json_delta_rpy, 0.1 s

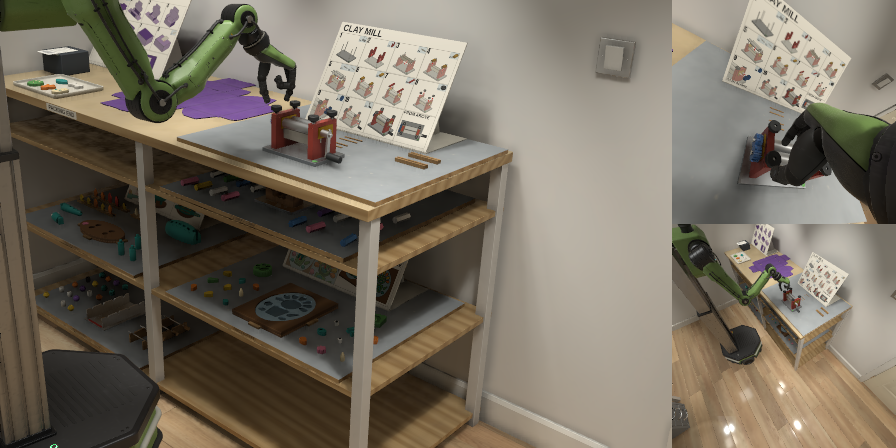R 554 -211 154, 0 0 -100, 98 -20 0, 22, tips 15 21 124, 15 73 125, 6 44 75, -10 40 66. Base. Camera -656 -1830 652, 61 70 -38, 76 -65 3

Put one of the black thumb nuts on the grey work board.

{"arm": {"position": {"x": -0.3, "y": 0.3, "z": -5.7}}}
